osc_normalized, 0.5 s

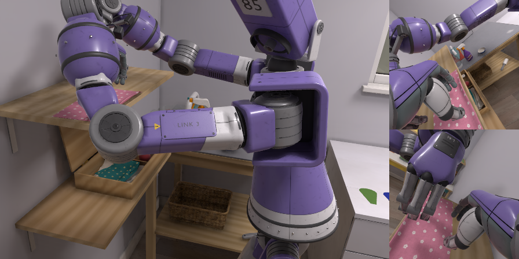R 524 36 441, -3 9 -100, 16 98 9, 47, tips 15 16 125, 21 78 126, 4 78 125, -13 79 122. L 431 64 440, 4 -7 -100, 0 100 -7, 47, tips 15 -16 124, 21 -78 125, 4 -78 125, -13 -78 121. Base. Camera 34 819 676, 20 -90 -40, -97 -25 6

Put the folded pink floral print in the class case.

[0.004, 0.034, -0.170, -0.115, 0.025, 0.000, 0.02, 0.000, 0.000, 0.000, 0.000, 0.000, 0.000, 0.000, 0.000, 0.000, 0.000, 0.000, 0.000, 0.057, -0.099, -0.162, 0.095, 0.003, -0.002, 0.03, 0.000, 0.000, 0.000, 0.000, 0.000, 0.000, 0.000, 0.000, 0.000, 0.000, 0.000, 0.000, 0.000, 0.000, 0.000]
